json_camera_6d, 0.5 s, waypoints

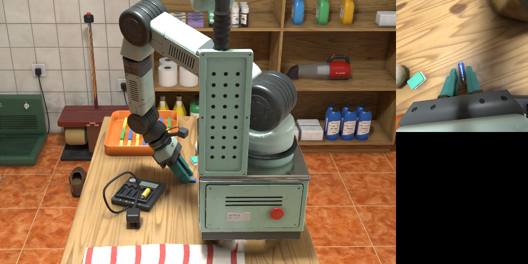R -35 134 1670, 56 78 29, -19 46 -87, 23. Camera 914, 1 -89 -46
{"arm": {"position": [-0.035, 0.134, 1.670], "rotation": [0.807, -0.431, -0.404, -0.192, 0.456, -0.869], "gripper": 0.023}}

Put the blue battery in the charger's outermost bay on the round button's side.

{"arm": {"position": [-0.028, 0.136, 1.669], "rotation": [0.982, 0.081, -0.172, -0.190, 0.453, -0.871], "gripper": 0.023}}
